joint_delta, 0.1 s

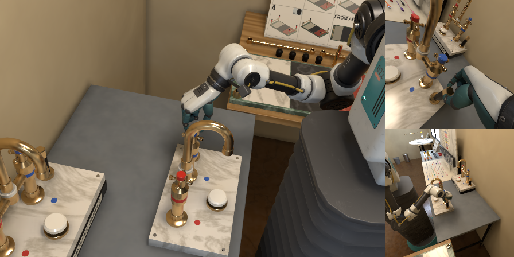R joints -11 27 129 33 -76 1, 370 -253 145, -2 8 -100, 95 33 0, 9, tips 15 30 124, 16 64 125, 6 44 66, -10 42 59, -21 40 53. Torso joints 449. Base. Camera 454 585 938, -7 -73 -69, -100 1 8

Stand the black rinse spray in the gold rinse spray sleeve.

R496499498498505497491t501506498i501494498m500500500r500500500l500500500 B500500500
